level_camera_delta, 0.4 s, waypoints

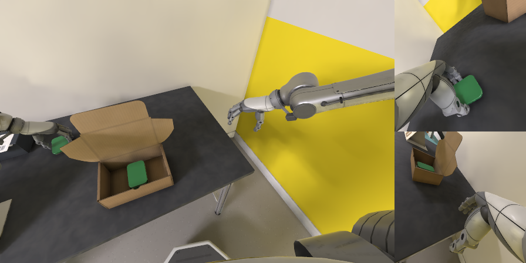R 185 449 436, -10 99 5, -91 -11 39, 87, tips 10 -1 134, 25 102 136, 7 103 136, -11 104 132. L -648 588 448, 0 100 0, -82 0 -57, 61, tips 12 -12 134, 25 -88 136, 6 -89 135, -11 -90 131. Base. Camera 1454, 0 75 67, 100 0 0

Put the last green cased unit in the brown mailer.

R500500500t500500500i500500500m500500500r500500500 L500470499500500500485t501470494i499518498m500508499r500504500 B500500500
